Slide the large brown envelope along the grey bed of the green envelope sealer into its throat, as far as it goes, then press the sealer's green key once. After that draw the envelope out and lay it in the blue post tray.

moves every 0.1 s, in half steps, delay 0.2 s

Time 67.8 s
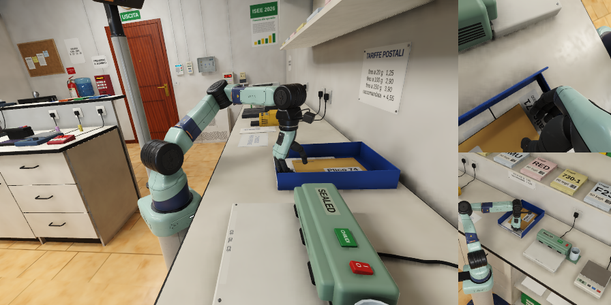C521 R551585416554583515421556477039t515519624i521573625m504574625r488575621l473577609e490529495

R442388499504500489500e444444502
R434382500505500484500e435442504
R433384498507500482500e434446502
R442404499505500484500
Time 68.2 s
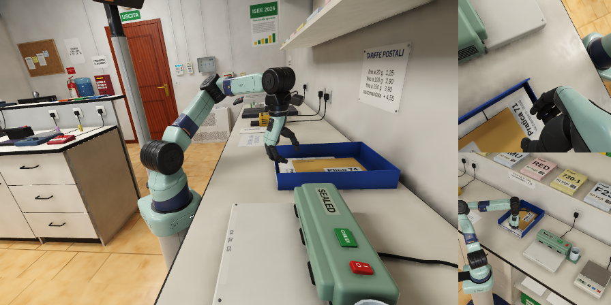C521 R543570416557580516423560478040t515519624i521574625m504574625r488575621l473577609e483522496

R456430498503500488500
R474458499
R487480500
hold
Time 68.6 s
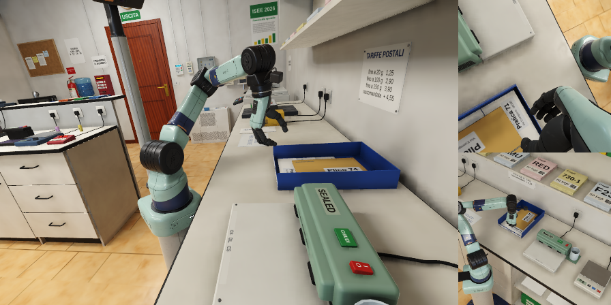C521 R535556416564575518428566480040t515519624i521574625m504574625r488575621l473577609e474514496

hold
hold
hold
hold
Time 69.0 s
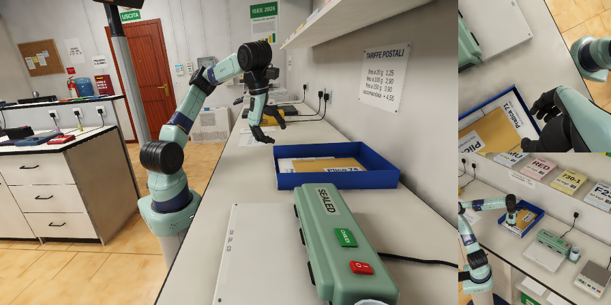C521 R534554416565574518429567480040t515519624i521574625m504574625r488575621l473577609e472513496

hold
hold
hold
hold
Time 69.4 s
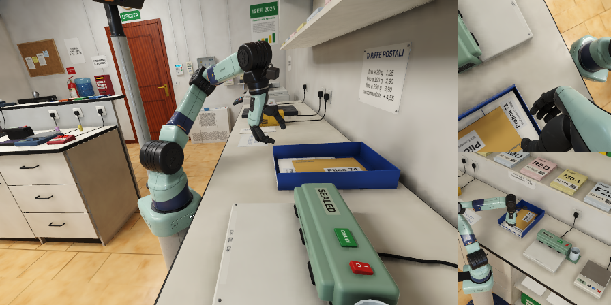C521 R534554416565574518429567480040t515519624i521574625m504574625r488575621l473577609e472513496

hold
hold
hold
hold
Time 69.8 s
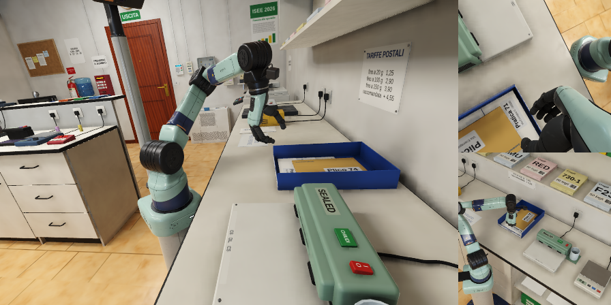C521 R534554416565574518429567480040t515519624i521574625m504574625r488575621l473577609e472513496

done
